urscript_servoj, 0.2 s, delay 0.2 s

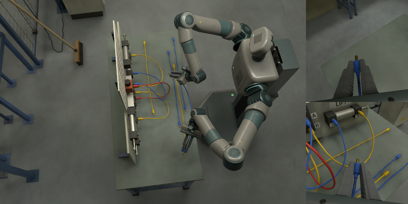R joints 119 4 -118 124 -98 97 -22, 540 -95 1038, 55 -50 -67, -68 -74 -1, 14. L joints 119 53 -128 134 -117 102 -41, 533 430 1021, 35 62 -71, 87 -49 1, 14. Torso joints 695. Base. Camera 706 783 2715, -1 -38 -93, -99 11 -4
servoj([2.0841, 0.0640, -2.0654, 2.1698, -1.7137, 1.6931, -0.3901]) # right
rq_move(226) # right
servoj([2.0756, 0.9166, -2.2294, 2.3340, -2.0504, 1.7790, -0.7186]) # left
rq_move(226) # left
set_torso([0.695])
set_base([0.000, 0.000, 0.0000])

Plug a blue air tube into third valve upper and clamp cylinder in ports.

servoj([2.1160, 0.1361, -2.0517, 2.3089, -1.9032, 1.6175, -0.4724]) # right
rq_move(255) # right
servoj([2.1525, 1.0053, -2.2277, 2.4569, -2.1831, 1.6586, -1.0012]) # left
rq_move(254) # left
set_base([0.000, 0.000, -0.0002])
